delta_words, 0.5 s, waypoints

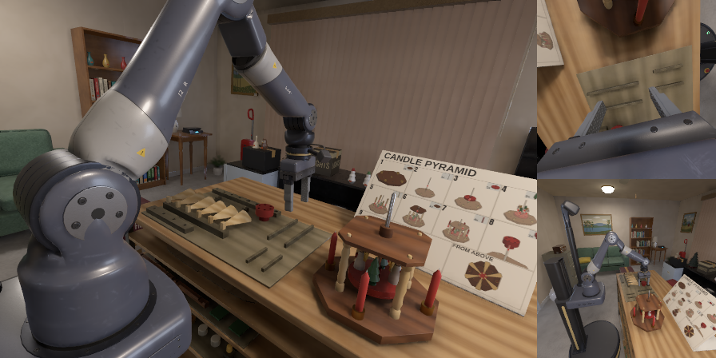R 98 271 679, 7 100 -5, -56 0 -83, 79. Base. Camera 1287, 2 30 95, 100 -7 0

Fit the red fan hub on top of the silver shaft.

R left 83 down 44 away 148 tipaway 3 ccw 3 tipleft 4 B500500500
